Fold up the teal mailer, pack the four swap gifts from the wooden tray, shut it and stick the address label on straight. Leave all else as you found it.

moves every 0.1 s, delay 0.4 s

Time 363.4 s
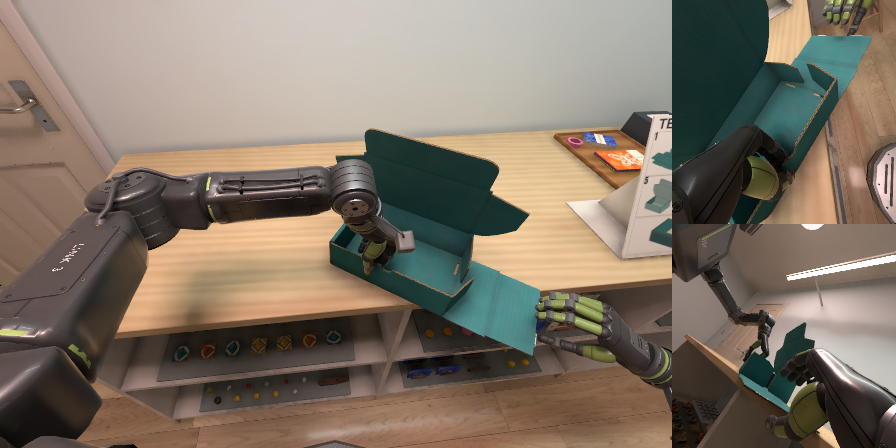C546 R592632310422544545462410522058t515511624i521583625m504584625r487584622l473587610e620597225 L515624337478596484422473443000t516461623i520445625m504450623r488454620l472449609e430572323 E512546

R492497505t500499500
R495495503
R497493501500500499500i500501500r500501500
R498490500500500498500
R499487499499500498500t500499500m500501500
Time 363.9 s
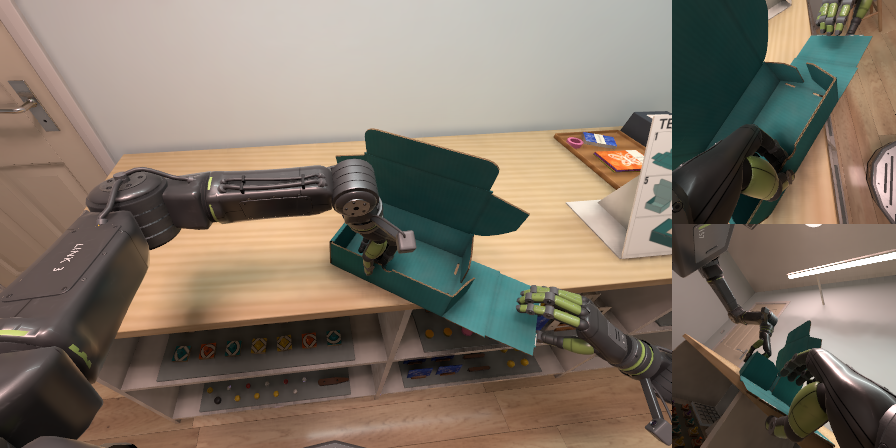C546 R584632313422544545462410523060t515510624i521584625m504585625r487585622l473587610e619598226 L515624337478596484422473444000t516461623i520445625m504450624r488454620l472449609e431572323 E512546

R499486499
R499486500499500499500i500501500r500501500l500501500
R498486501499500497500
R497485501498500495500t501499500i500501500m500501500r500501500
R495485501497500495500
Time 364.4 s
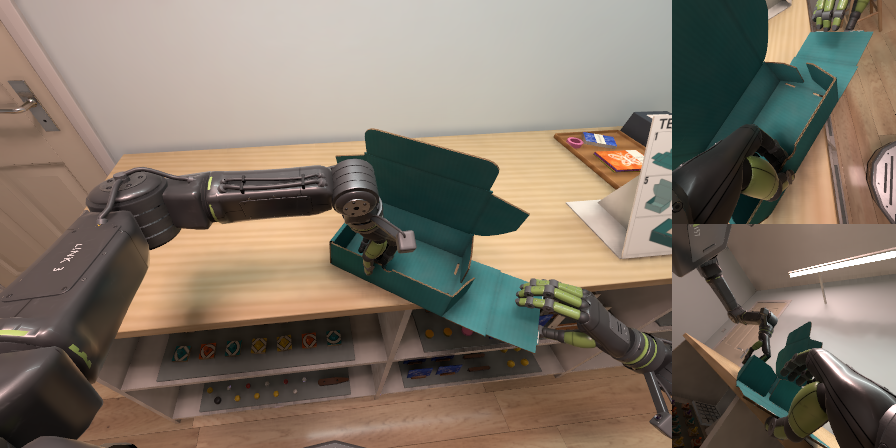C546 R584627314423546544460411523062t515508624i521585625m504585625r487586622l473587610e621596225 L515624337478596484422473444000t516461623i520445625m504450624r488454620l472449609e431572323 E512546

R494484502497500495500t500499500i500501500m500501500r500501500l500501500
R494484503497500495500m500501500
R493485503498500495500i500501500m500501500r500501500
R492486503498501495500
R492486503497501495500i500501500m500501500r500501500l500502499
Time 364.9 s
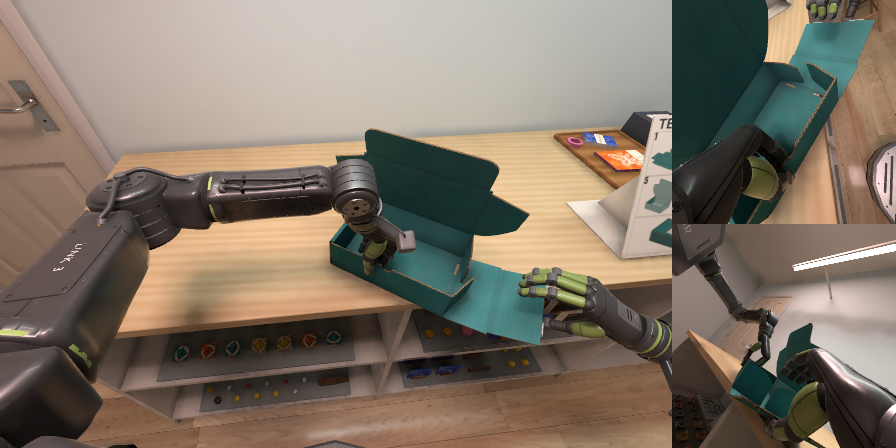C546 R582620315426553542454415527065t515506624i521586625m504586625r487586622l473588609e624589223 L515624337477596484422473444000t516461623i520445625m504450624r488454620l472449609e431572323 E512546

R492486503496500494500
R492487504496499493500t501502501i500501500m500501500r500501500
R491488505496500492500t501503501i500501500m500501500r500501500
R490488505496500492500i500501500m500501500r500501500l499504499 L499502499499501500500
R489488504495500492500m500501500
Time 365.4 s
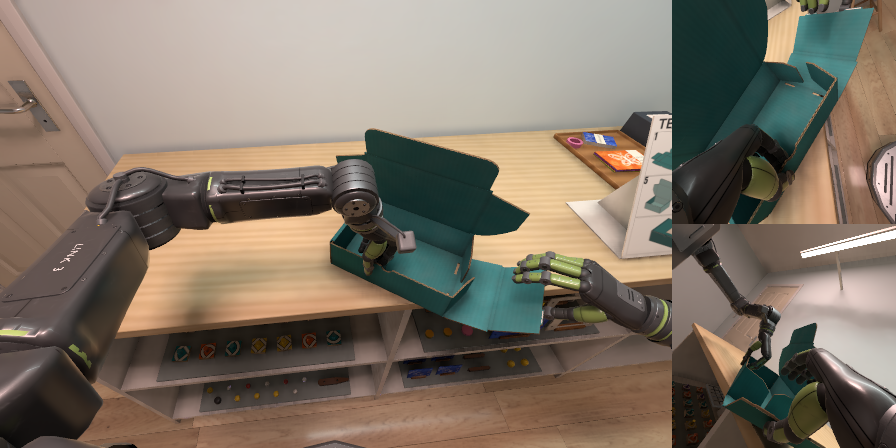C546 R579613317432562539447422532069t515503624i521587625m504587625r487588622l473588610e627582222 L515624337478596484422473444000t516461623i520445625m504450624r488454620l472449609e430572323 E512546

R489489504495500492500t500502500i500499500m500499500r500497500l499500500
R488490505496500492500t500506500i500497500m500498500r500494500l500495500
R489491505496500493500t501511500i500495500m500497500l500495500
R493493503498500496500t501503500i500502500m500502500r500504500l500503499
Rt500502500l500507499
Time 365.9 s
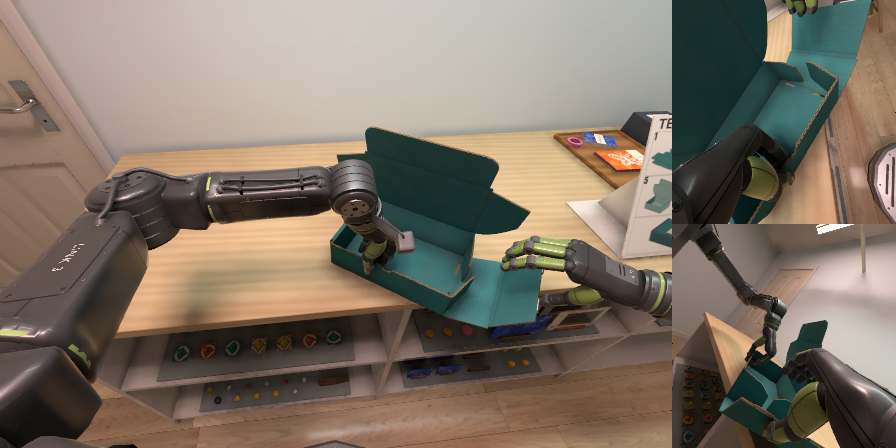C546 R575609319441574534436432537071t515502625i521588625m504588625r487589622l473589609e628576224 L515624337478596485422474444000t516461623i520445625m504450624r488454620l472449609e430572323 E512546

Rl500506499
Rt500502500 Lt492474487m500503498
R500500499t500503500i500499500m500499500r500495500l500496501
R507503495503500505500t500508500i500497500m500498500r500494500l500495500
R515506490506501511500t500513500i500494500m500497500l499497500
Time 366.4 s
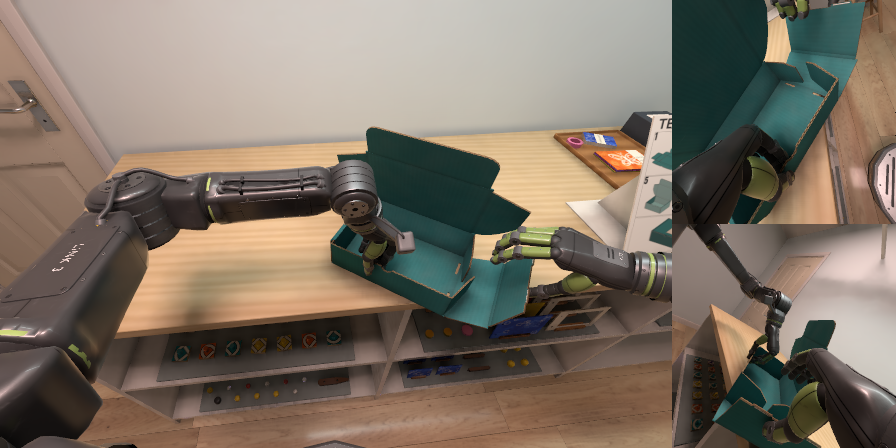C546 R572606321449581530430441540071t515503624i521588626m504589625r487589622l473591609e629575227 L515624337478596485422474444000t515461623i520445625m504450624r488454620l472449609e430572323 E512546

R520508488508501514500t501521500i500491500m500495500l499500499
R521510488509501514500t501517500l499502498
R520513488509501514500t500497500i500501500m500498500r500501500l499504499
R519515487509500515500t499492500i500501500m500497500r500498500l499502499 L498501499
R520518487509500516500t499491500l500501499
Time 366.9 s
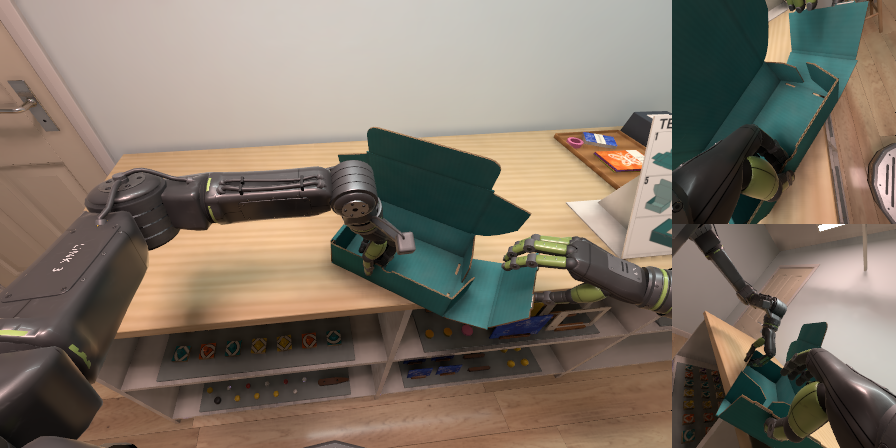C546 R576608318441573535438431537061t515509624i521584625m504587625r487584622l473583611e629575224 L515624337478596485422474444000t515461623i520445625m504450624r488454620l472449609e430572323 E512546

R519519487509500515500t499496499l500500499
R511513491506499509500t500499500l500500499
Rt500502500l500499500
hold
hold
